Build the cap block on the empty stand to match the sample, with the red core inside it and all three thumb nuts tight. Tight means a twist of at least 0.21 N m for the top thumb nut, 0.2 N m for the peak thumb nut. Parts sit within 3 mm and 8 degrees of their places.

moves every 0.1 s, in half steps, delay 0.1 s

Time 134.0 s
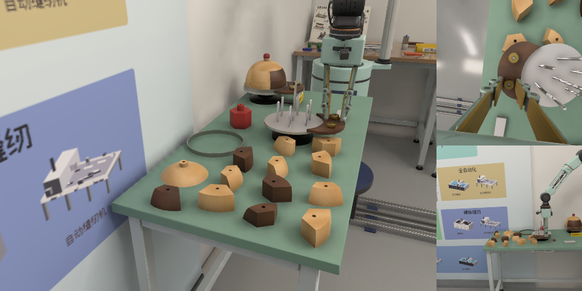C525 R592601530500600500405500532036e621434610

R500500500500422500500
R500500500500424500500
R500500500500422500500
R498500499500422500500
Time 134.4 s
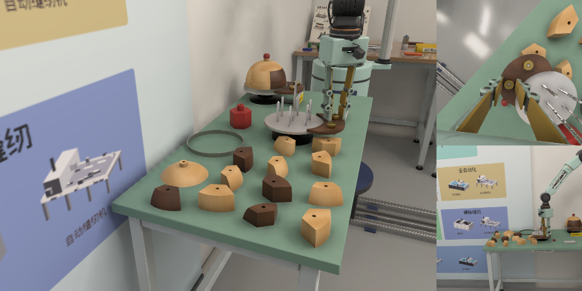C525 R593601530500600500404500472036e621434610

R498500499500424500500
R500500500500424500500
R502500501500422500500
R500500500500422500500
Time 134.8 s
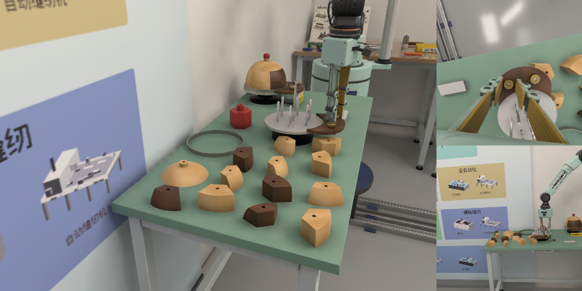C525 R592601530500600500437500422036e620434610

R500500500500422500500
R500500500500422500500
R500500500500422500500
R500500500500422500500
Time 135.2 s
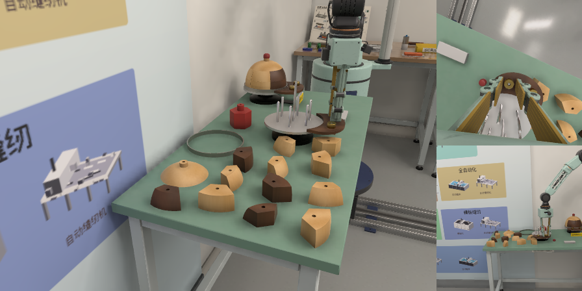C525 R592601530500600500493500400036e621434610

R500500500500422500500
R500500500500422500500
R500500500500422500500
R500500500500422500500
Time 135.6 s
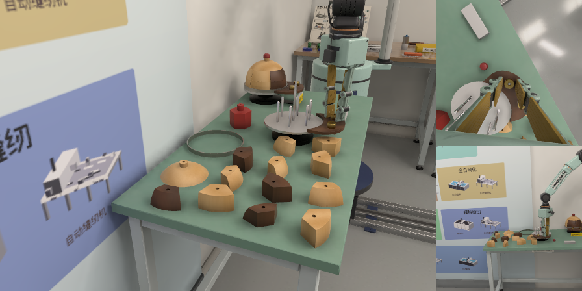C525 R592601530500600500551500414036e621434610

R500500500500424500500
R500500500500446500500
hold
hold
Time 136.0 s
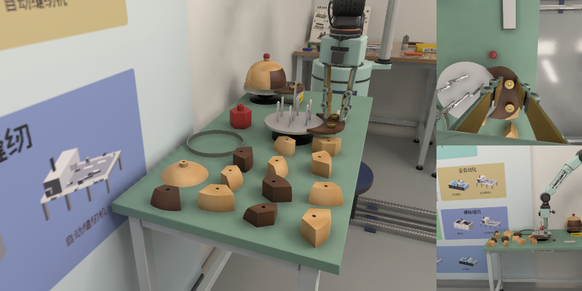C525 R592601530500600500585500447036e621434610

R500500500500500500463
hold
hold
hold
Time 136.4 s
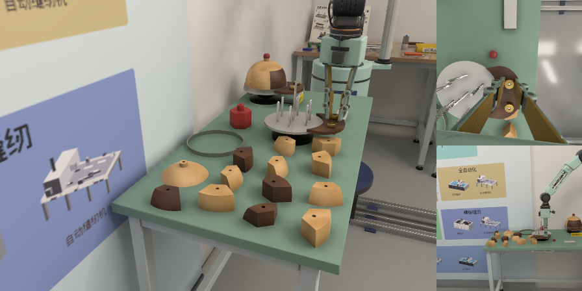C525 R593601530500600500585500447026e621434610

hold
hold
R500500500500536500500
R500500500500570500500
R500500500500578500500
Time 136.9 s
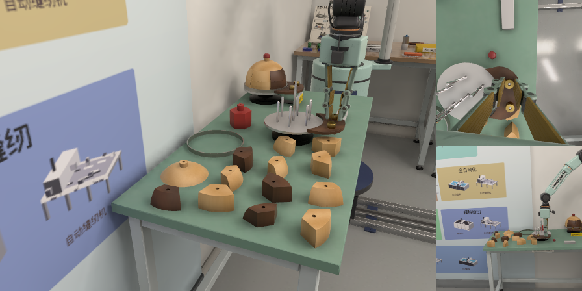C525 R593601530500600500578500438025e621434610

R500500500500578500500
R500500500500580500500
R500500500500580500500
R500500500500578500500
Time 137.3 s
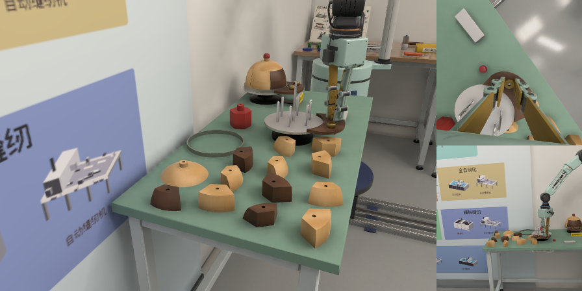C525 R592601530500600500528500404025e621434610

R500500500500580500500
R501500498500580500500
R500498497500578500500
R500498497500580500500
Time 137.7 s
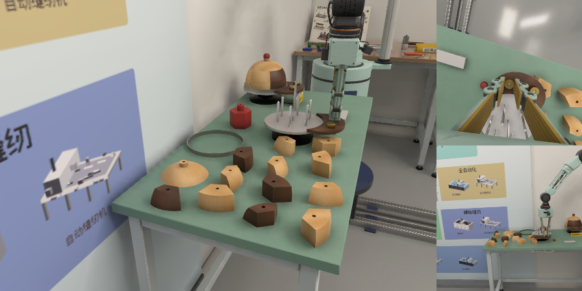C525 R592601530500600500467500406025e620434610

R500498497500580500500
R500498497500578500500
R500498497500578500500
R500498497499580502500
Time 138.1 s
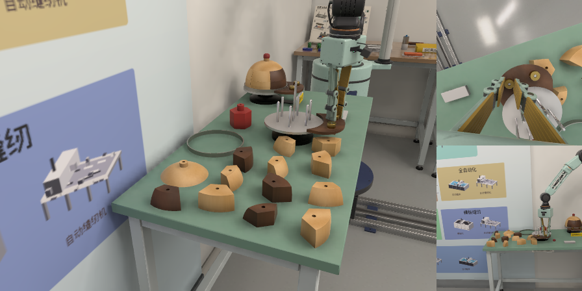C525 R593601530500600501418500442025e621434610

R500498497499580502500
R498498496500578500500
R498498496498580499500
R498498496497580500500
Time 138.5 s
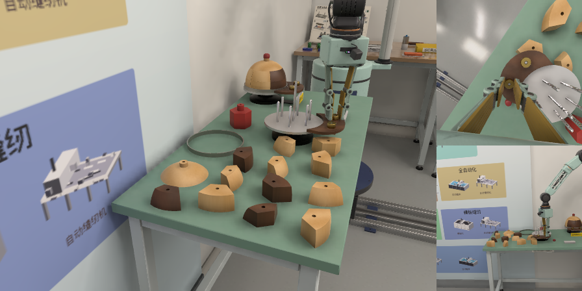C525 R593601530500600501400500500025e621434609

R498498496499580502500
R498498496499578502500
R497498497499578502500
R497498497499580502500
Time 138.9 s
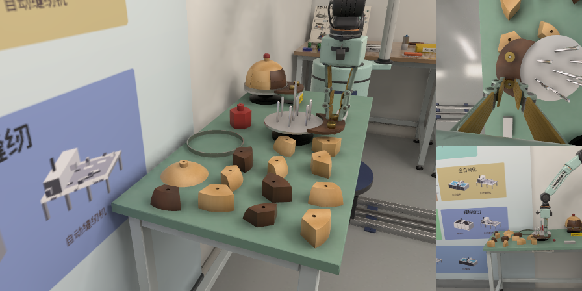C525 R593601530500600501418500558025e621434609

R497498497500580500500
R497498497500578500500
R497498497499580502500
R497498497499580502500
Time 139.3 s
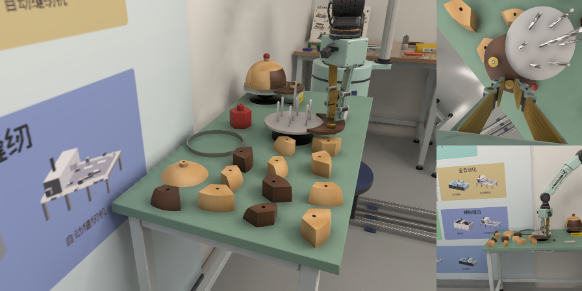C525 R593601530501600501467499594025e620434609

R497498497499578502500
R497498497499578502500
R496498499499580502500
R497498500499578502500
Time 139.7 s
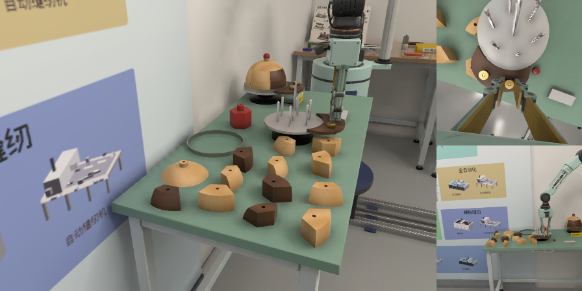C525 R593601530500600500528499596025e621434609

R497498500499580502500
R497498500500580500500
R497498500500580500500
R497498500502578501500
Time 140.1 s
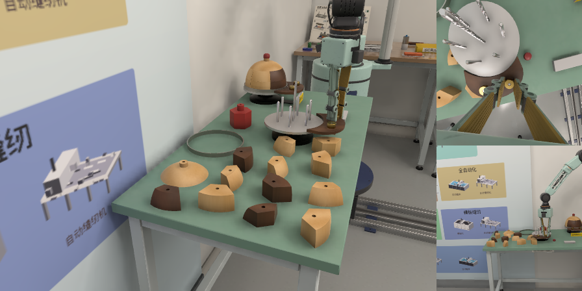C525 R593601530501600500579499562025e620434610

R497498500502578501500
R497498500499578502500
R497498500499570502500
R497498500500538500500
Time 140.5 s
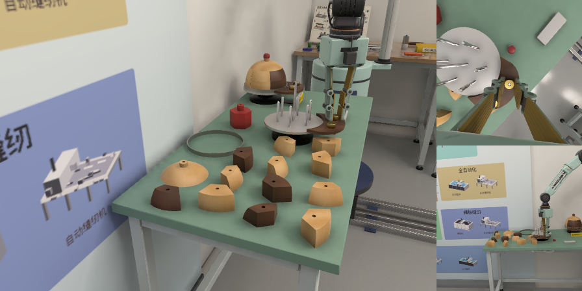C525 R593601530500600500600500505025e620434610

R498498499502510501500
hold
hold
R497498500500500500511
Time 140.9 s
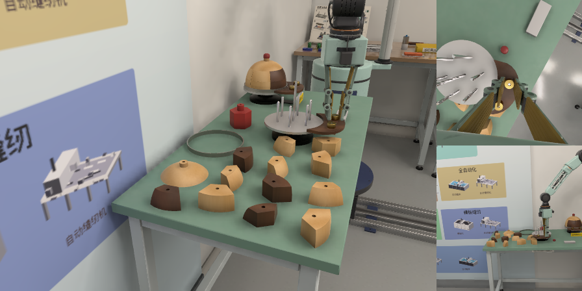C525 R593601530500600500599500488025e621434609

hold
hold
hold
hold
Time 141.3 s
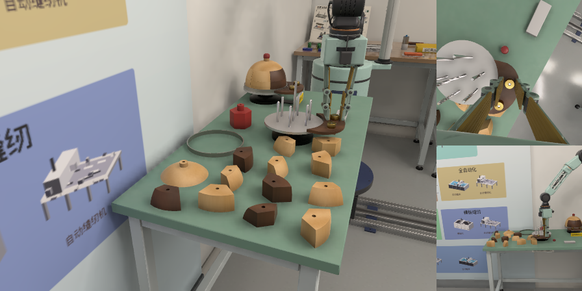C525 R592601530500600500599500487037e620434610

hold
R500500500500496500500
R500502500500486500500
R500502500500470500500
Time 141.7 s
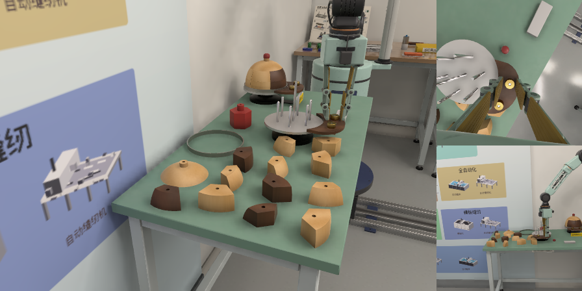C525 R592601530500600500600500490037e620434610

R500502500500446500500
R500500500500428500500
R500500500500422500500
R500500500500422500500
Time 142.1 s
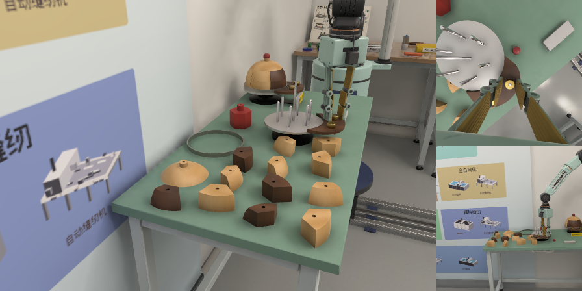C525 R592601530500600500594500534037e620434609

R500500500500422500500
R500500500500420500500
R500500500500420500500
R500500500500422500500
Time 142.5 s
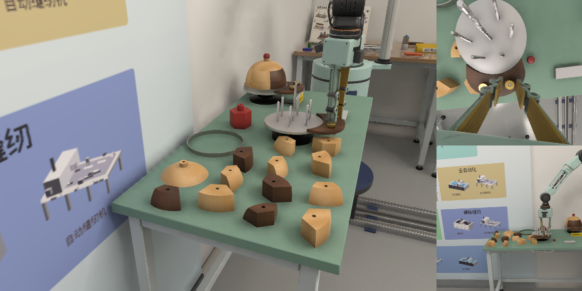C525 R592601530500600500557500582037e621434609

R500500500500422500500
R500498500500422500500
R500498500500422500500
R500500500500420500500
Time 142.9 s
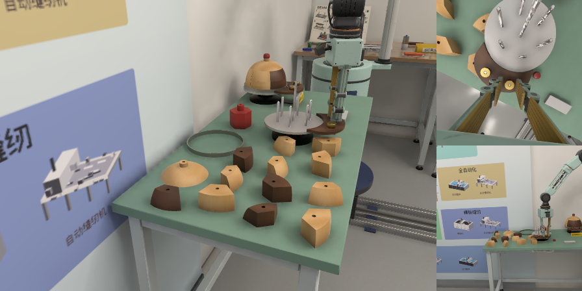C525 R592601530500600500499500600037e621434610

R500502500500420500500
R500500500500422500500
R500500500500422500500
R500500500500420500500
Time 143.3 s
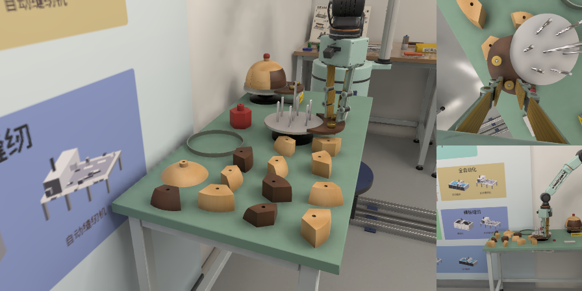C525 R592601530500600500441500581037e621434610

R500500500500422500500
R500500500500428500500
R500500500500456500500
R500500500502486501500
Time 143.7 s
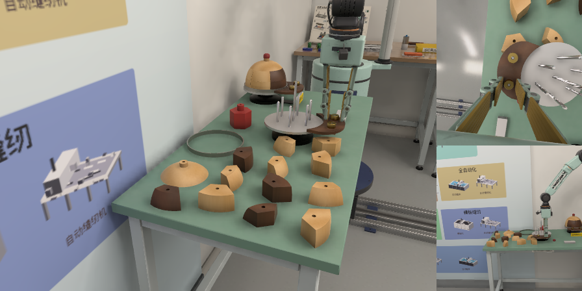C525 R592601530500600500407500537037e620434610

hold
R501500498500500500463
R500500500
hold
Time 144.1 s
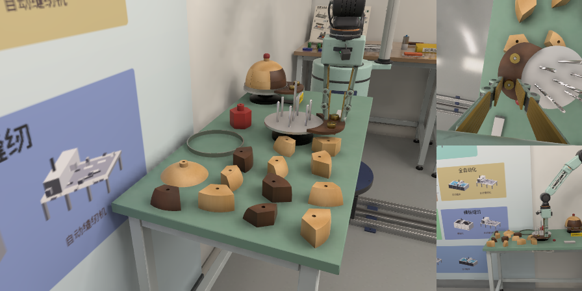C525 R592601530500600500406500534036e621434609

hold
hold
hold
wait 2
R499500502500534500500
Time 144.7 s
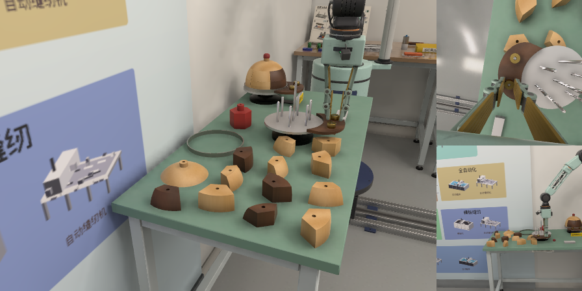C525 R593601530500600500406500535025e621434610

R499500502500568500500
R500500500500580500500
R500500500500580500500
R500500500500578500500
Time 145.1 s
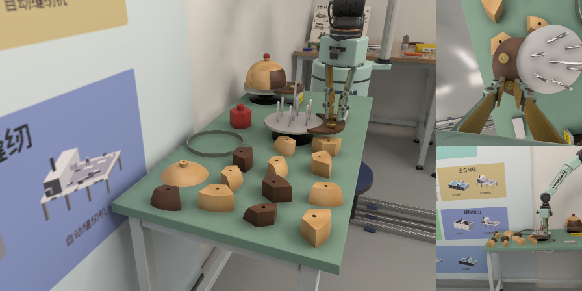C525 R592601530500600500434500575025e621434610

R500500500500578500500
R500500500500580500500
R500500500500578500500
R500500500500578500500
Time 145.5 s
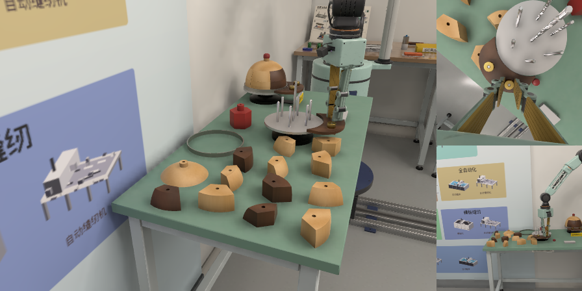C525 R592601530500600500489500599025e621434610

R500500500500562500500
R500500497500532500500
hold
hold
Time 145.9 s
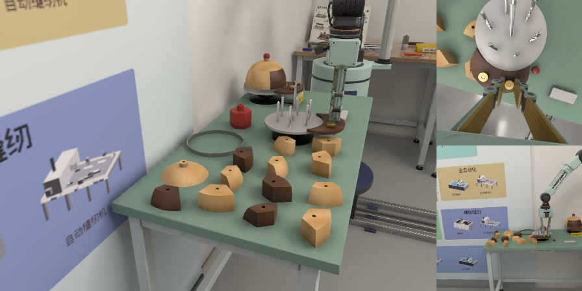C525 R592601530500600500526500597025e621434609

R500500497500516500500
R500500497500532500500
R500500497500538500500
R500500497500538500500
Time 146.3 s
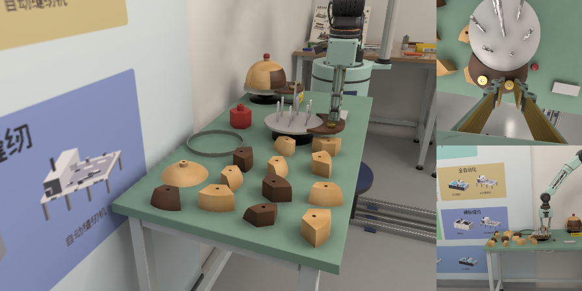C525 R592601530500600500541500591025e621434609

R500500497500538500500
R500498497500538500500
R500498497498538499500
R500500497497536500500
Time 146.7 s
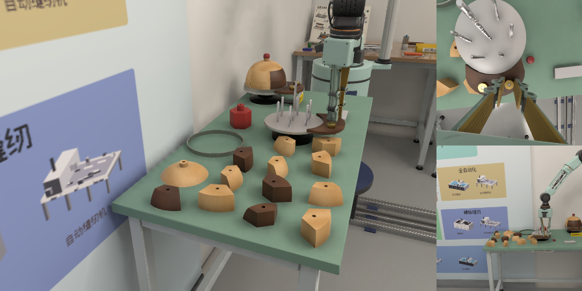C525 R593601530500600501566499576025e621434609

R498500499499522502500
R498500499500508500500
hold
hold
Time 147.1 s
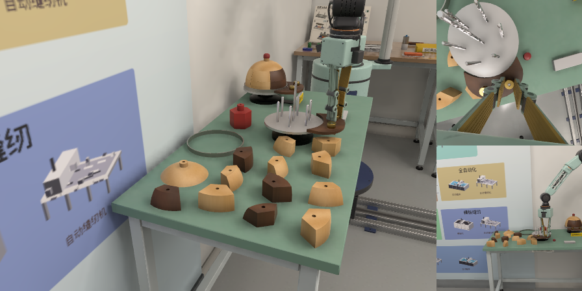C525 R593601530500600500575500566025e621434610

R498498499500534500500
R498498499500566500500
R498498499500578500500
R498500499500580500500
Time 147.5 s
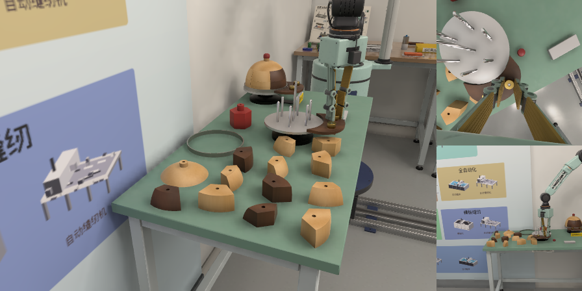C525 R593601530501600500592499539026e620434610

R498500499502574501500
R498500499500554503500
R498500499499528502500
R498500499500512500500
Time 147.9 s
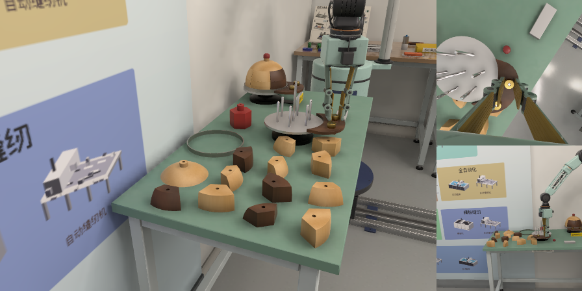C525 R593601530500600500600500493026e621434609

R498500499500506500500
hold
hold
R497500500500500500513
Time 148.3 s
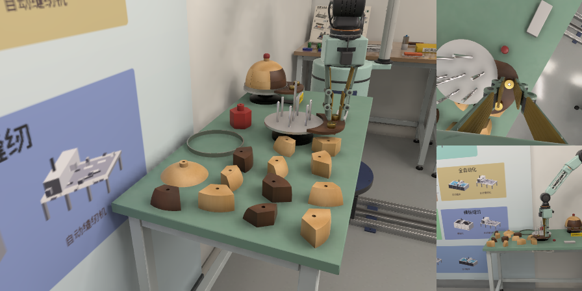C525 R593601530500600500599500489025e621434609

hold
hold
hold
R500500500
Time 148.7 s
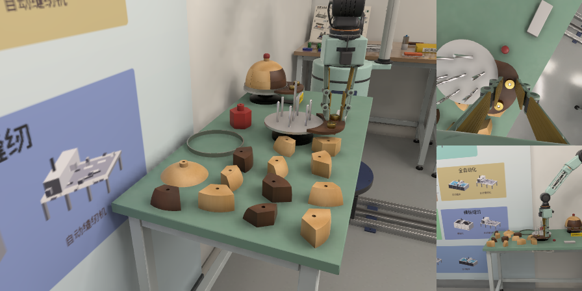C525 R592601530500600500599500489039e621434609

hold
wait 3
R500500500500500500497
R500500500500494500500
R500500500500484500500
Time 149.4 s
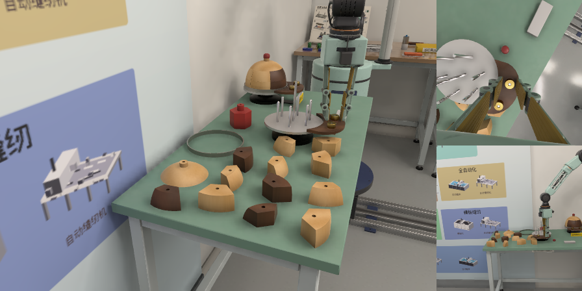C525 R592601530500600500599500489039e621434609

R500500500500464500500
R500500500500440500500
R500500500500426500500
R500500500500422500500
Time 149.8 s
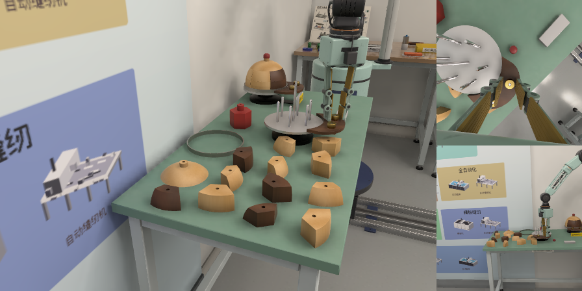C525 R592601530500600500597500524036e621434609

R500500500500422500500
R500500500500424500500
R500500500500424500500
R500500500500422500500
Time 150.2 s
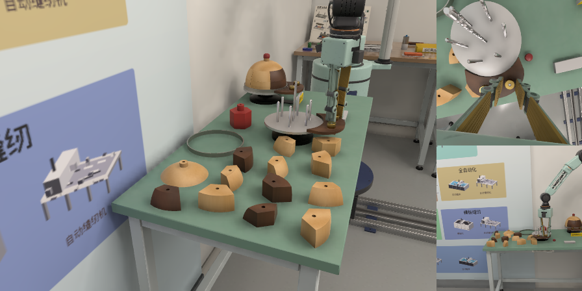C525 R592601530500600500566500575036e621434610

R500500500500422500500
R500500500500424500500
R500500500501424498500
R500500500501428498500
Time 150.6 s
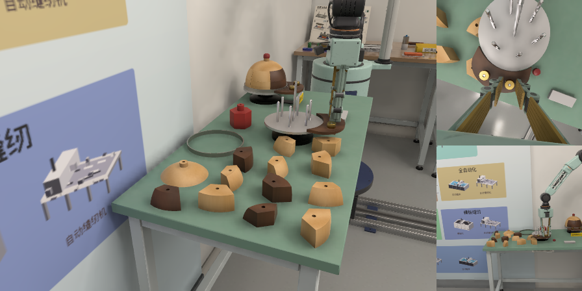C525 R592601530500600500512500599036e621434610

R500500500500456500500
hold
hold
R500500500500500500464
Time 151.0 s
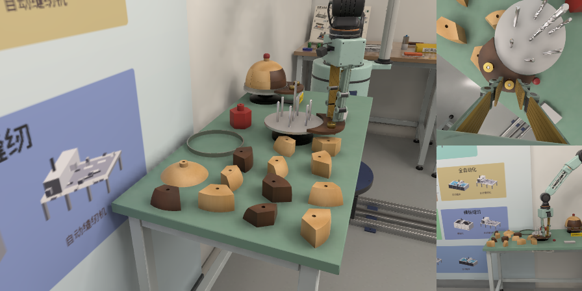C525 R592601530500600500485500599036e620434610

hold
hold
hold
hold
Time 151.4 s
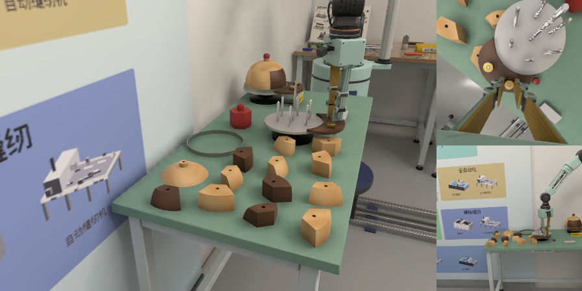C525 R592601530500600500485500599026e620434610

hold
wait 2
R500500500500518500500
R500500500500534500500
R500500500500500500500
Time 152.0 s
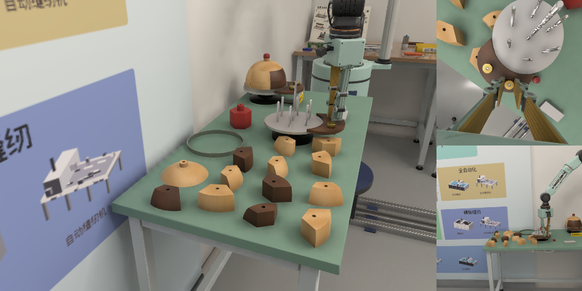C525 R592601530500600500493500600026e620434610

hold
hold
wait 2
R500500500500504500500
R500500500500534500500
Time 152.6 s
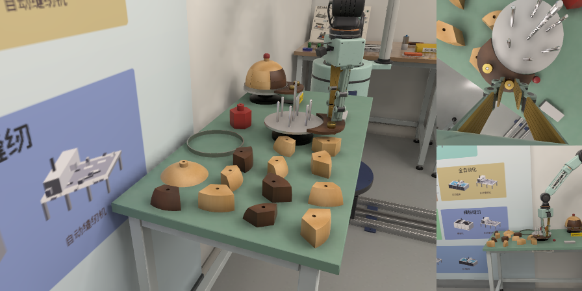C525 R592601530500600500490500599025e620434610

R500500500500566500500
R500500500500570500500
R500500500500550500500
R500500500500534500500
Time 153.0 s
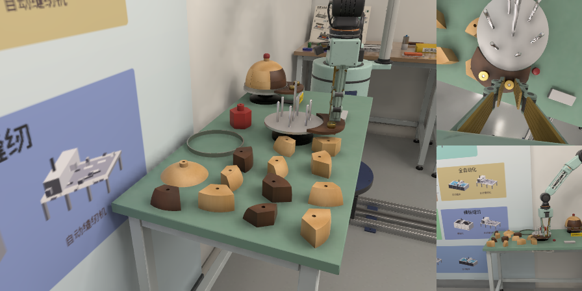C525 R592601530500600500527500596026e620434609

R500500500500528500500
R500500500500528500500
R500500500500528500500
R500500500500528500500
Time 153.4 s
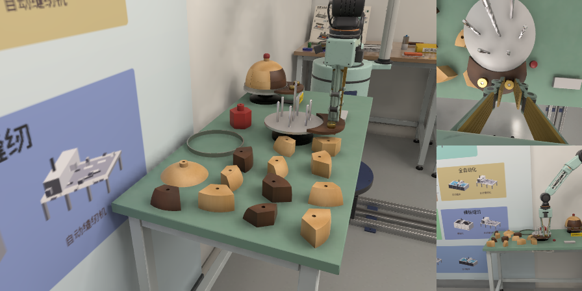C525 R592601530500600500549500587025e620434610

R500500500500528500500
R498500499500524500500
R498500499500514500500
hold
